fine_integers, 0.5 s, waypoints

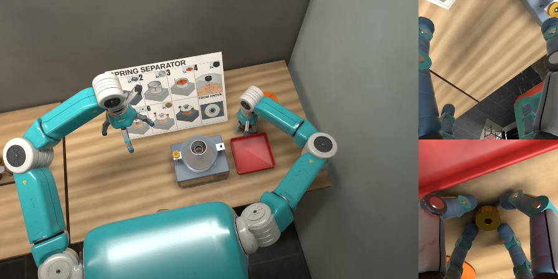R 483 -375 13, 0 0 -100, 91 42 0, 37, tips 0 -25 122, 25 0 123, 0 25 123, -25 0 123. L 416 46 313, 0 0 -100, 0 -100 0, 126, tips 0 72 123, 73 0 123, 0 -73 123, -73 0 123. Base. Camera -77 -110 1246, 39 -8 -92, -21 -98 -1
48325,-37529,1251,-16982,-26430,-57,3674,0,-2510,12250,2531,0,12316,0,2504,12328,-2534,0,12312,41640,4615,31292,-31416,44,30,12610,0,7248,12321,7310,0,12297,0,-7266,12311,-7310,0,12297,0,0,0

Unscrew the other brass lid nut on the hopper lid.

48321,-37603,2348,-16979,-26420,-49,3673,0,-2506,12353,2526,0,12363,0,2517,12342,-2485,0,12317,41340,3822,31088,-31339,2141,67,9404,0,5550,12350,4956,0,12334,0,-5014,12350,-4955,0,12334,6,0,0
